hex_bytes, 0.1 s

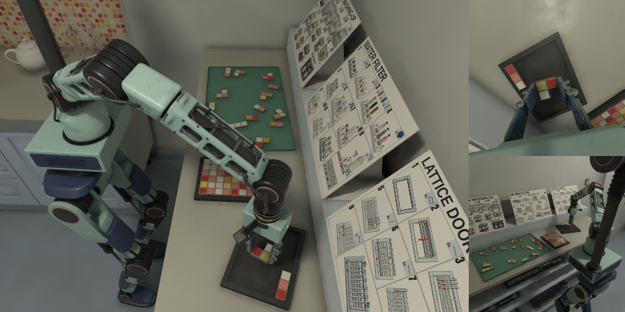R 76 763 389, 0 100 0, -85 0 52, 49. Base. Camera 835, 1 73 69, 100 -1 0

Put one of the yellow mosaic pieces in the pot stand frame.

8AF78582580B7FE771B11800800800
